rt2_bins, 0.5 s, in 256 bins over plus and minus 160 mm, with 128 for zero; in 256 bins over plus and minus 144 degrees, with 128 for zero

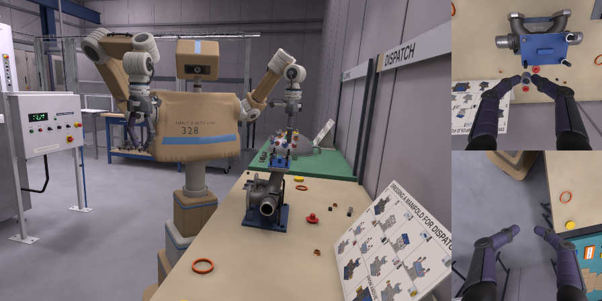R 376 -320 352, 0 0 -100, 86 51 0, 24, tips 0 -20 145, 0 20 146. L 425 217 354, 0 0 -100, -74 67 0, 14, tips 0 15 146, 0 -16 147. Base. Camera 1221 -461 523, -87 45 -22, 45 89 4

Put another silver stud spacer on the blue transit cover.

0 128 128 128 128 128 128 207 128 128 128 128 128 128 128 127 119 128 128 128 255 128 128 128 128 128 128 128 128 128
